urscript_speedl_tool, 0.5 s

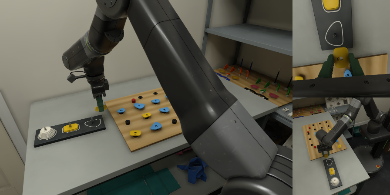R -202 439 656, 0 100 0, -36 0 93, 33. Base. Camera 519, -1 52 85, 100 2 0

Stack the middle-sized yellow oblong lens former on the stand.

speedl(in_tool([0.224, -0.022, 0.011, 0.00, -0.01, -0.02]), a=5)
rq_move(191)
set_base([0.000, 0.000, 0.000])
